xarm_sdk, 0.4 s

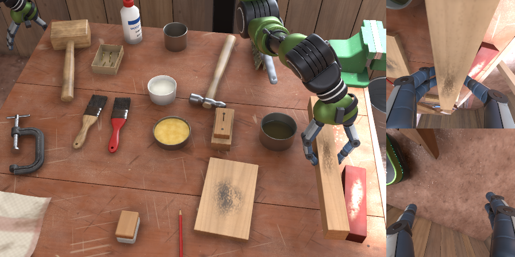R 614 -291 763, 10 -1 -99, 99 -13 10, 126, tips 0 -75 146, 12 74 147, -12 74 147. L 322 802 983, 28 31 -91, -74 67 0, 36, tips 0 26 144, 12 -27 146, -12 -27 146. Camera 897 1077 1765, -38 -51 -77, -80 60 -1
right.set_servo_cartesian([613.6, -290.6, 763.5, 174.2, 0.1, 82.5])
right.set_gripper_position(850)
right.move_thumb(0.0, -74.8, 145.6)
right.move_index(11.5, 73.6, 146.7)
right.move_middle(-11.5, 73.6, 146.7)
left.set_servo_cartesian([322.0, 801.6, 982.8, -179.9, 24.9, -131.8])
left.set_gripper_position(240)
left.move_thumb(0.0, 25.7, 144.1)
left.move_index(11.5, -26.9, 146.1)
left.move_middle(-11.5, -27.0, 146.2)

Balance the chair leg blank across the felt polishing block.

right.set_servo_cartesian([613.4, -290.8, 763.5, 174.2, 0.1, 82.5])
left.set_servo_cartesian([341.6, 793.2, 988.0, -179.9, 24.8, -135.4])
left.set_gripper_position(140)
left.move_thumb(0.0, -2.5, 132.1)
left.move_index(11.5, -2.1, 138.0)
left.move_middle(-11.5, -2.2, 138.0)
